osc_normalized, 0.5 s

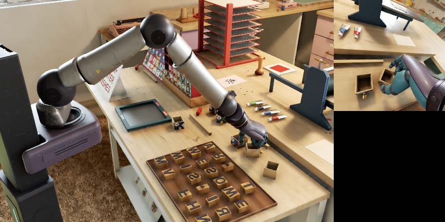R 622 -348 49, 20 17 -97, 65 -76 0, 41, tips 15 9 125, 15 85 125, 6 44 74, -10 40 66, -21 39 59. Base. Camera -316 -928 788, 58 65 -49, 74 -67 -3

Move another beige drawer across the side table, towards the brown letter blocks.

[0.004, 0.012, -0.053, 0.001, 0.003, 0.012, 0.15, 0.000, 0.000, 0.000, 0.000, 0.000, 0.000, 0.000, 0.000, 0.000, 0.000, 0.000, 0.000, 0.000, 0.000, 0.000, 0.000, 0.000, 0.000]
